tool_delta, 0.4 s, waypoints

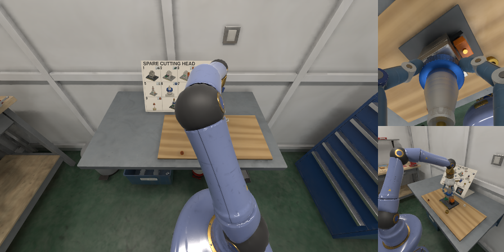R 106 522 518, -1 100 0, 44 0 -90, 53, tips 0 -34 146, 31 17 146, -29 18 146. Base. Camera 646, 0 75 66, 100 0 0

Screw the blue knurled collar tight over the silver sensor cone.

R500499500500500469504t500497500i501502500m498501500 B500500500
